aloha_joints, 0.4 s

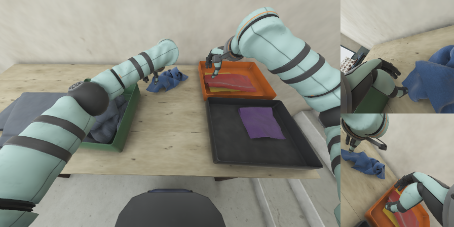R joints 79 58 -39 107 87 -102 80, 609 -163 962, 9 2 -100, 98 17 9, 43, tips 13 11 104, 18 67 105, 3 67 105. L joints 95 20 -58 54 91 -141 160, 674 96 856, 1 2 -100, -44 -90 -2, 34, tips 13 -16 104, 18 -63 105, 3 -63 105. Torso joints 139. Base. Head 0 40. Camera 214 -1 1238, 56 0 -83, 0 -100 0
[1.653, 0.350, -1.010, 0.938, 1.584, -2.452, 2.794, 0.42, 0.013, -0.016, 0.104, 0.018, -0.063, 0.105, 0.003, -0.063, 0.105, 1.387, 1.011, -0.674, 1.870, 1.526, -1.788, 1.396, 0.54, 0.013, 0.011, 0.104, 0.018, 0.067, 0.105, 0.003, 0.067, 0.105, 0.139, 0.000, 0.000, 0.000, 0.000, 0.699]

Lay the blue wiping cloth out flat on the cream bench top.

[1.616, 0.339, -1.027, 0.930, 1.510, -2.374, 2.756, 0.42, 0.013, -0.016, 0.104, 0.018, -0.063, 0.105, 0.004, -0.063, 0.105, 1.387, 1.011, -0.674, 1.870, 1.527, -1.788, 1.396, 0.54, 0.013, 0.012, 0.104, 0.018, 0.067, 0.105, 0.003, 0.067, 0.105, 0.139, 0.000, 0.000, 0.000, -0.001, 0.699]
